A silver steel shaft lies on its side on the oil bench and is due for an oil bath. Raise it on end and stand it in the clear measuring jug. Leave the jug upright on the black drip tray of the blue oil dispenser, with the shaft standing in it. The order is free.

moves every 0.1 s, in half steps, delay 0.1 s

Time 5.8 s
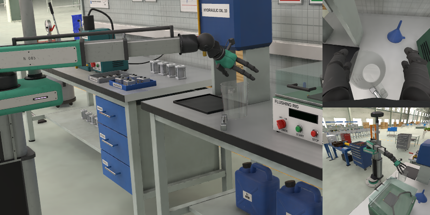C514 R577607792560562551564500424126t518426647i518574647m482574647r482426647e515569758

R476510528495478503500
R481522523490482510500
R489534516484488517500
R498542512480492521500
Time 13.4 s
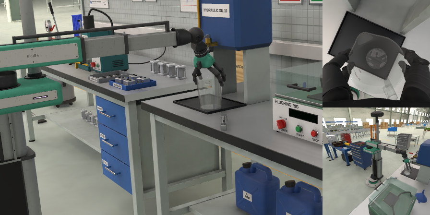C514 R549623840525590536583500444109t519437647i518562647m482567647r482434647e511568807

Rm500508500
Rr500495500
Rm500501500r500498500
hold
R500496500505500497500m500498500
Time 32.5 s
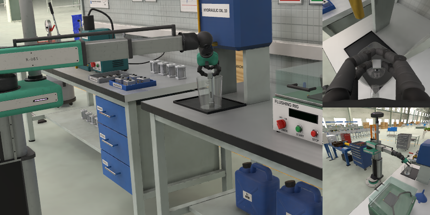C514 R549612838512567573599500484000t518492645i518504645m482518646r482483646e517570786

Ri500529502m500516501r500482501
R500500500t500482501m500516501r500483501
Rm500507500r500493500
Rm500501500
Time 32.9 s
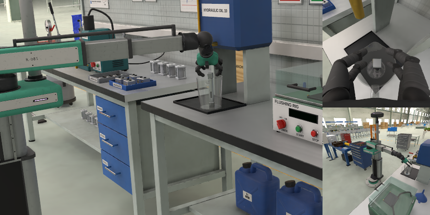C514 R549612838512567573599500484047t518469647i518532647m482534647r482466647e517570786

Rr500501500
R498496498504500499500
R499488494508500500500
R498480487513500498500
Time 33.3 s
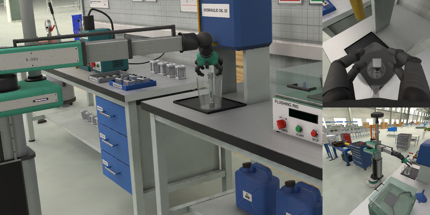C514 R549610838513564575599500483050t518467647i518533647m482533647r482467647e517571784

R497470481517500497500
R495460473521500496500
R494456466525500495500
R493458462523500496500
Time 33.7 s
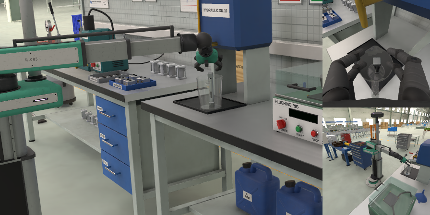C514 R548602832514551585599500484050t518467647i518533647m482533647r482467647e515571775

R492468458517500497500
R482480454511504498500
R469494449504510499500
R455500447500518500500
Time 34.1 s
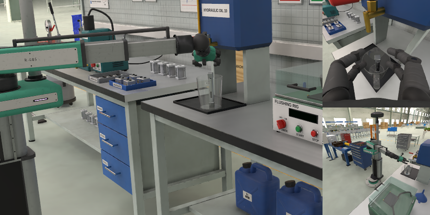C514 R544597822518544588598500480050t518467647i518533647m482533647r482467647e508570764

R446500443500524500500
R440500442500524500500
R443500446500524500500
R453500457500520500500
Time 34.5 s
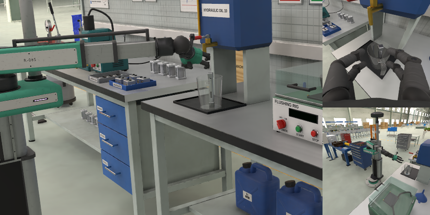C514 R532597809534544583593500462050t518467647i518533647m482533647r482467647e486570755

R462502466500516500500
R474502477500512500500
R484500487500508500500
R493500495
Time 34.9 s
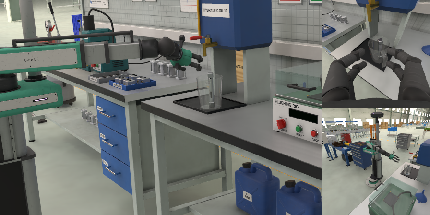C514 R526597804542544580589500454050t518467647i518533647m482533647r482467647e476570752

hold
hold
hold
hold
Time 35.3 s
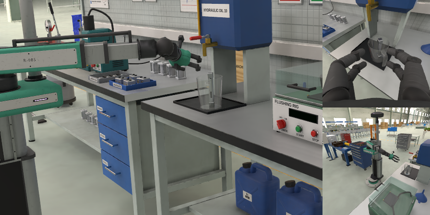C514 R526597803542544580589500454050t518467647i518533647m482533647r482467647e475570751

hold
hold
hold
hold
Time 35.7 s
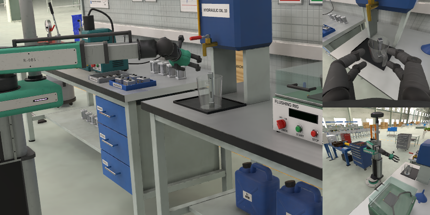C514 R526597803542544580589500454050t518467647i518533647m482533647r482467647e475570751

done
